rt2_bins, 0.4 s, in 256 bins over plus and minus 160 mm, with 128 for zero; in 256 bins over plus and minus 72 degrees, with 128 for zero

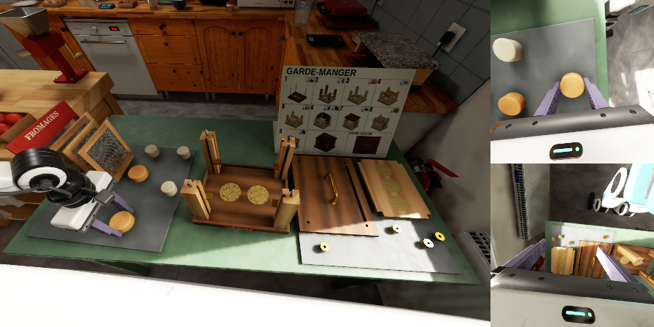R 260 -404 339, 0 0 -100, 0 100 0, 128. L 292 380 25, 1 0 -100, -100 0 -1, 57. Base. Head 6 53. Camera 144 7 543, 60 6 -80, 10 -99 0

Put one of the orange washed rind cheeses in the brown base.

0 128 128 128 128 128 128 0 128 126 149 128 128 128 147 128 128 128 128 128
